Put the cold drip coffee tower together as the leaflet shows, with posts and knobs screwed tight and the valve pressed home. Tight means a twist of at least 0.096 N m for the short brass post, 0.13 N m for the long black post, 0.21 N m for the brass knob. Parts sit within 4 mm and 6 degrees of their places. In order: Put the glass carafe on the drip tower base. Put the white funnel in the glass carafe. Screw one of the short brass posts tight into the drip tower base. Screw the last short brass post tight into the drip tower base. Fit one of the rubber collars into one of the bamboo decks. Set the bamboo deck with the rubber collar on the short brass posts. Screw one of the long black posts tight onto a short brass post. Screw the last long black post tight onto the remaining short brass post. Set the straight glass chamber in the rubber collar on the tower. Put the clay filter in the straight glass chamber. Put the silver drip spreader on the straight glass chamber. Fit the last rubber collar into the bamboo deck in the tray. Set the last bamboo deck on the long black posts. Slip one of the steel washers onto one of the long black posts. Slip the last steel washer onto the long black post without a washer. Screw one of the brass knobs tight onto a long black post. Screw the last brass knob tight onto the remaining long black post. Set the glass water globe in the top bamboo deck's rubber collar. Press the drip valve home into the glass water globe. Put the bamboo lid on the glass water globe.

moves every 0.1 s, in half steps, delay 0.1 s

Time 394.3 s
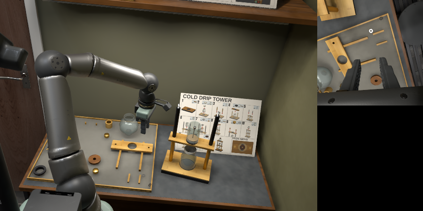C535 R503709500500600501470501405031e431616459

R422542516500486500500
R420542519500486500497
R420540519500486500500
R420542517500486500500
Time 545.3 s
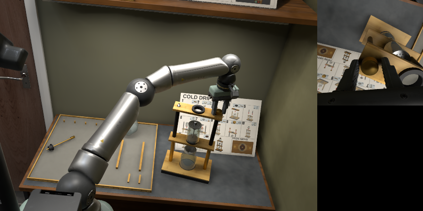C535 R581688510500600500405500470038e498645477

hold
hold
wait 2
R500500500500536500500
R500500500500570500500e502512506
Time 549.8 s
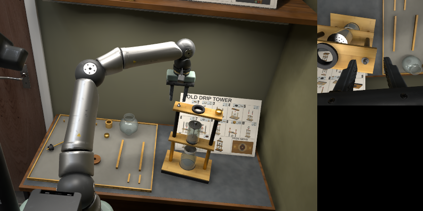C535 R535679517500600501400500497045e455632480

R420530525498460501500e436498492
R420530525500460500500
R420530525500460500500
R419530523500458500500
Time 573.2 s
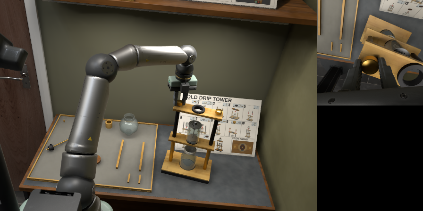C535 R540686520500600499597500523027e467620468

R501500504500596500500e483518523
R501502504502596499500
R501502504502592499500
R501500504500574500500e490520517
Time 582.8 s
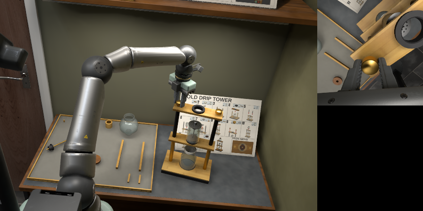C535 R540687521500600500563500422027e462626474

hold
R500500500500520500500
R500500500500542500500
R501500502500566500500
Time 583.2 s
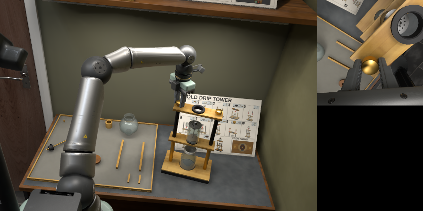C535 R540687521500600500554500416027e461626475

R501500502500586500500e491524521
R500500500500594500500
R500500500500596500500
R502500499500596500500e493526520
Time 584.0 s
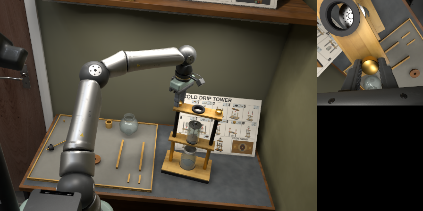C535 R540687520500600500431500428027e458635482

R502500499500594500500
R500500500500596500500e498528515
R500500500500596500500
R500500500500596500500
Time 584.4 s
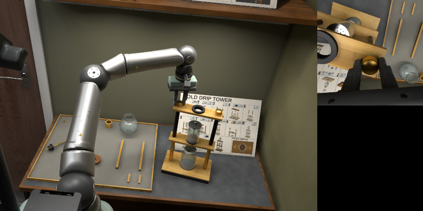C535 R540687520500600501400500492027e457641486

R500502500500592500500e500524515
R500502500500576500500
R500502500500554500500
R500502500500528500500
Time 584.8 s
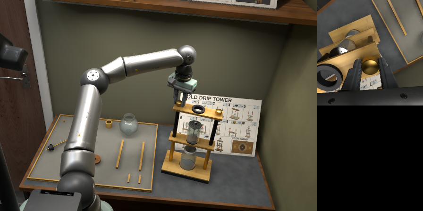C535 R540687520501600501414500551027e457646489

hold
hold
R500502500500500500515
hold
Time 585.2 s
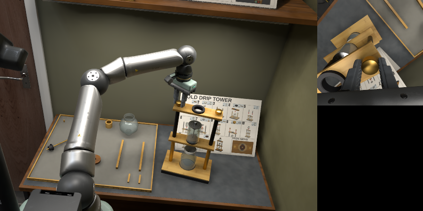C535 R540687520501600500425500566027e457646489

hold
hold
R500498500500496500500
R500498500500478500500
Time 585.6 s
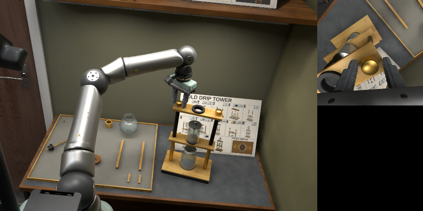C535 R540687520501600500425500566042e457646489

R500500500500456500500e501494498
R500500500500430500500
R500500500500408500500
R499498498500398500500e501478487
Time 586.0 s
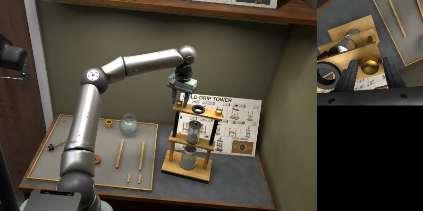C535 R540687520500600500411500546042e457644488

R500500500500398500500
R501502502500398500500
R501498498500398500500e504476484
R499498498500398500500
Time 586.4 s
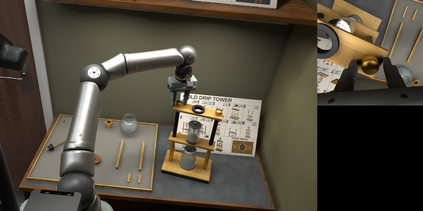C535 R540687520500600501407500462042e457639484

R499500502500398500500
R500500500500398500500e506476484
R502500499500398500500
R500500500500398500500
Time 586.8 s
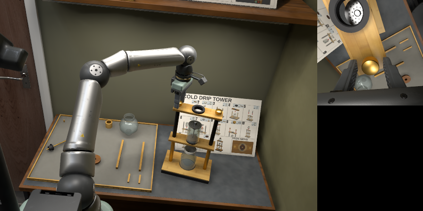C535 R540687520500600500461500408042e459633481

R499498498500398500500e508476481
R500500500500398500500
R501502502500398500500
R500498500500400500500e510480481
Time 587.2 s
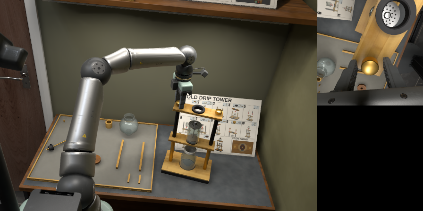C535 R540687521499600500537500407042e461628476

R498498501500400500500
R499502502500398500500
R502500499502398499500e513480478
R501498498500398500500
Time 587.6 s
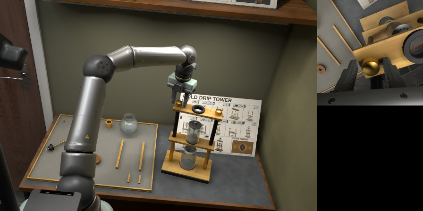C535 R540687521500600499592500460042e464623472

R498500501500398500500
R500500500500398500500e513484480
R500500500500398500500
R500500500500398500500
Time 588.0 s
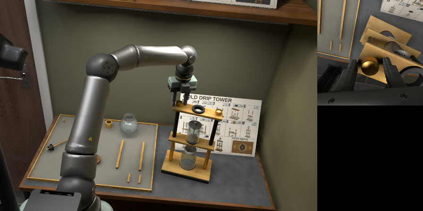C535 R540687520500600500593500536042e467619467

R499500498500398500500e514488482
R500498500502398499500
R501500502500398500500
R502500499500398500500
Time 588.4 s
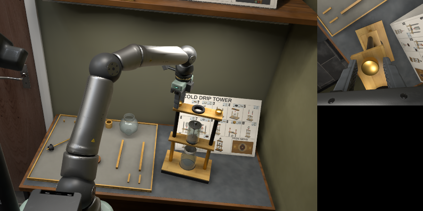C535 R539687520500600500541500591042e471616463

R500500500500402500500e511492485
R498500501502420499500
R500500500502444499500
R502500499500470500500
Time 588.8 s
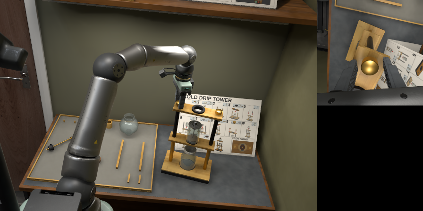C535 R539687520500600500471500596042e474614460

R500500500
hold
hold
R500500500500500500460
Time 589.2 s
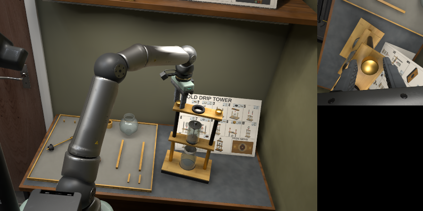C535 R540687520500600500458500591042e475614459

R500500500500500500460
R500500500500500500473
hold
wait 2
R500500500500520500500
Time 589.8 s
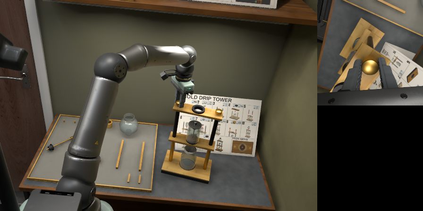C535 R540687520500600500458500591027e475614459

R500500500500544500500
R500500500500568500500
R500500500500586500500e482508517
R500500500500594500500
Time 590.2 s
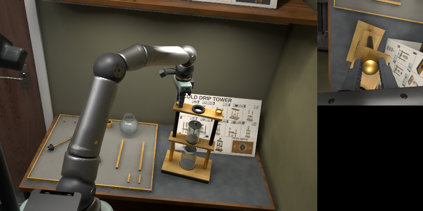C535 R540687520500600500488500599027e474615460

R498500501500596500500
R500500500500596500500
R500500500500596500500e483514521
R500500500500596500500
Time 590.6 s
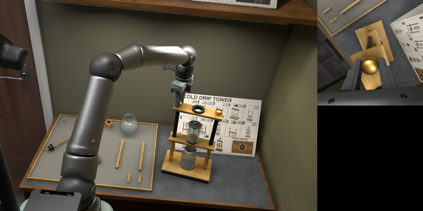C535 R540687520500600500557500582027e470616463

R500500500500596500500
R500500500500596500500e485516521
R500500500500596500500
R500500500500596500500
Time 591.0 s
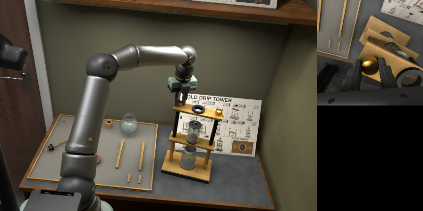C535 R540687520500600500595500531027e466620468

R500500500500596500500e485520522
R501500502500594500500
R500500500500592500500
R500500500500576500500
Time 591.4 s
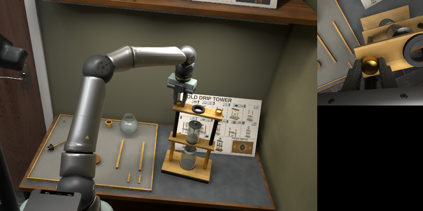C535 R540687521500600500588500452027e463624472

R501500502500554500500e494516516
R500500500501528502500
hold
hold
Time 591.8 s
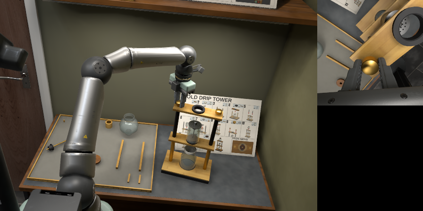C535 R540687520500600500560500420027e461626475

R501500502500500500500
hold
hold
R500500500500520500500
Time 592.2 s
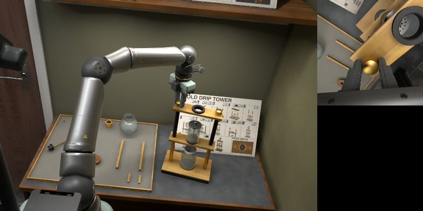C535 R540687521500600500559500420027e461627475

R500500500500544500500
R500500500500568500500
R500500500500586500500e489522520
R500500500500594500500
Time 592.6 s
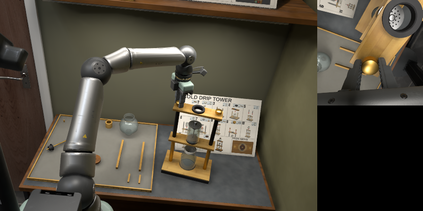C535 R540687520500600500540500408027e461628476

R500500500500596500500
R502500499500596500500e493526520
R502500499500594500500
R500500500500594500500
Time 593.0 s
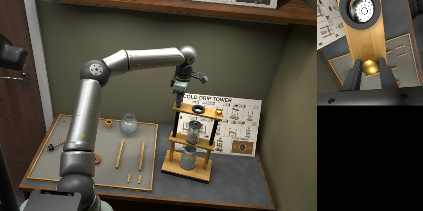C535 R540687520499600500461500408027e459633481

R500500500500596500500e492526519
R500500500500596500500
R500500500500596500500
R499502498500596500500e498528515
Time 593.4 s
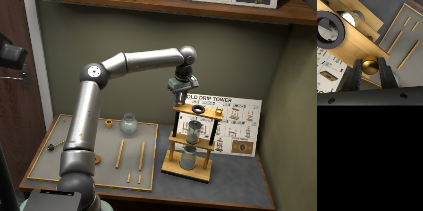C535 R540687520500600501410500457027e457639485

R500502500500596500500
R500502500498596501500
R500502500498592501500e502524514
R500502500500576500500
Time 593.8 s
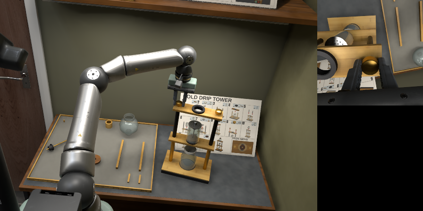C535 R540687520500600501404500529027e457644487

R500500500500554500500
R500500500500528500500
hold
R500500500500502500500
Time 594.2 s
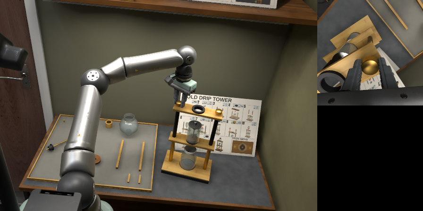C535 R540687520500600500424500565027e457646489

hold
hold
R500500500500500500515
hold
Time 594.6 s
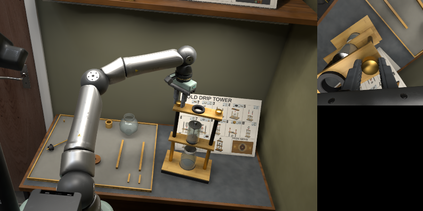C535 R540687520500600500425500566027e457646489

hold
hold
R500500500500496500500
R500500500500478500500
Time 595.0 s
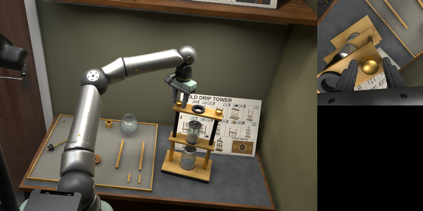C535 R540687520500600500425500566042e457646489

R500500500500454500500e499496498
R500500500500428500500
R500502500500408500500
R499500498500400500500e501476487
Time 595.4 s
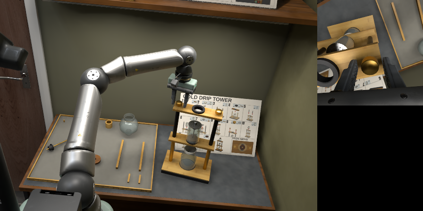C535 R540687520500600500404500529042e457645488

R500500500500398500500
R501500502500398500500e503478487
R500498500500398500500
R500500500500398500500
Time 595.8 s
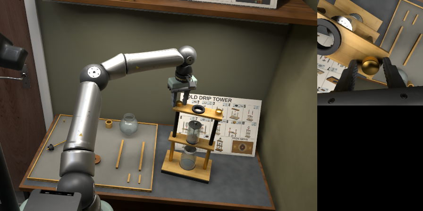C535 R540687520500600500411500454042e457639485

R500500500500398500500e504476483
R499498498500398500500
R500500500500398500500e506476482
R500500500500400500500
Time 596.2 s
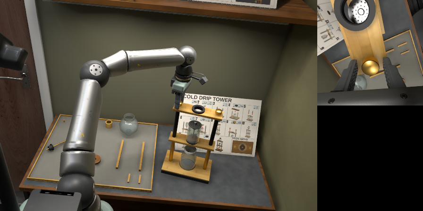C535 R540687520500600500470500405042e458633481

R500500500500398500500e508478481
R500498500500398500500
R500498500500398500500
R500500500500398500500e511478479
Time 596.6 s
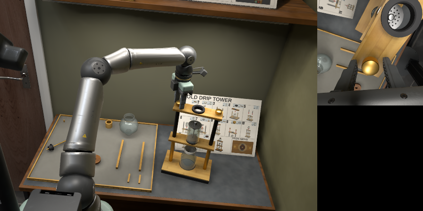C535 R540687521499600500546500411042e461628477

R500500500500398500500
R500500500500398500500
R500498500500398500500e511480480
R500500500500398500500
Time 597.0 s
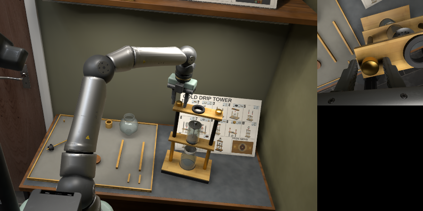C535 R540687520500600500595500469042e464623472

R500502500500398500500
R501500498500398500500e513484480
R500500500500400500500
R499500502500398500500
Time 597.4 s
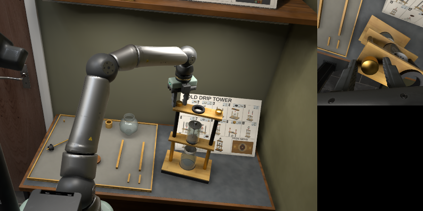C535 R540687520500600500593500536042e467619467

R500498500502398499500e515488479
R502498499502398499500
R500502500500398500500
R500500500500398500500
